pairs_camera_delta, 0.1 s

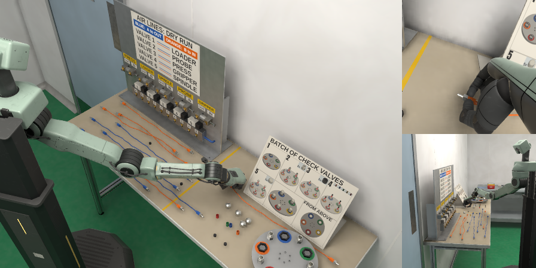R 136 238 1819, -7 59 80, 90 -30 30, 0, tips 23 41 128, 25 66 131, 8 54 76, -13 52 67. Base. Camera 1464, 0 -71 -70

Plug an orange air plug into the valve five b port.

position x=+0 y=-2 z=-2 grip=+1 thumb thumb_x=+2 thumb_y=+13 thumb_z=-6 index index_x=+3 index_y=-14 index_z=-8 middle middle_x=+0 middle_y=+0 middle_z=+0 ring ring_x=+0 ring_y=+0 ring_z=+0
